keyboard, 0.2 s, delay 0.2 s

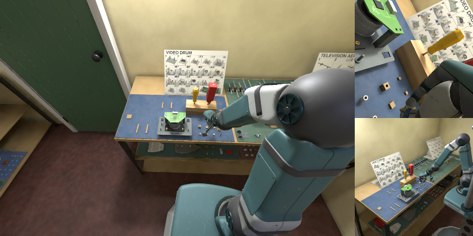R 175 637 437, 20 98 8, -29 -2 96, 0, tips 15 36 124, 16 56 125, 6 44 66. Base. Head 10 53. Camera 729, 0 80 60, 100 0 0

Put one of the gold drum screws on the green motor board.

> a43 r11 w18 q5
